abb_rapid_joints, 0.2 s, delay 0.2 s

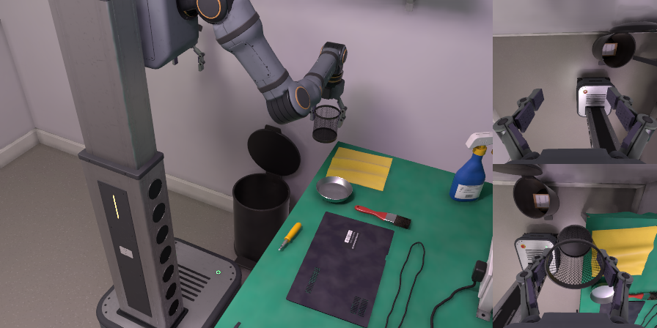R joints 0 34 95 34 -94 3, 427 -386 857, 0 0 -100, 0 -100 0, 79. L joints 21 0 78 0 -99 0, 532 216 861, 0 0 -100, 0 -100 0, 106. Torso joints 811. Camera -872 -789 1706, 70 38 -61, 47 -88 -1
T_ROB_R: MoveAbsJ [0.1,34.3,94.8,34.5,-93.9,2.7], vmax, fine, tool0;
T_ROB_R: g_MoveTo 79.4;
T_ROB_L: MoveAbsJ [21.4,0.0,77.9,0.0,-99.4,0.0], vmax, fine, tool0;
T_ROB_L: g_MoveTo 106.0;
Set_torso [811.3];

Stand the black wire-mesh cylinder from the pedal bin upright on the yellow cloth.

T_ROB_R: MoveAbsJ [-9.9,54.8,89.6,54.8,-79.7,-0.3], vmax, fine, tool0;
T_ROB_R: g_MoveTo 74.0;
T_ROB_L: MoveAbsJ [21.5,0.0,77.9,0.0,-99.3,0.0], vmax, fine, tool0;
